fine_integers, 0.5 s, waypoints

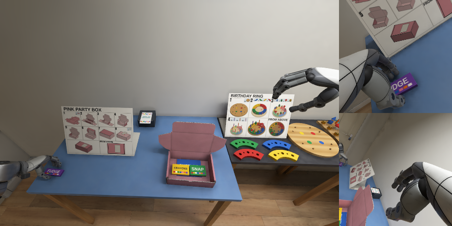R 487 -351 1330, 27 38 -88, 50 73 47, 48, tips 13 19 134, 25 83 135, 7 83 135, -11 84 131. L 521 643 823, -2 -12 -99, -99 11 0, 50, tips 13 -17 134, 25 -84 136, 6 -84 135, -11 -85 131. Base. Head 0 41. Camera 138 1 1591, 75 0 -66, 0 -100 0
48665,-35148,132951,8695,27776,6937,4786,1339,1893,13394,2480,8300,13539,676,8297,13531,-1088,8425,13103,52119,64333,82348,20353,-22649,1229,5021,1312,-1741,13418,2491,-8401,13559,612,-8364,13546,-1121,-8513,13126,0,0,0,13,7219

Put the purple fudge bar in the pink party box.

48662,-35180,132944,8693,27772,6944,4903,1370,1899,13414,2484,8328,13537,679,8291,13534,-1092,8443,13101,52116,64297,81758,20456,-22574,1241,5067,1333,-1657,13417,2521,-8352,13558,614,-8337,13548,-1125,-8493,13124,20,-51,7,22,7219
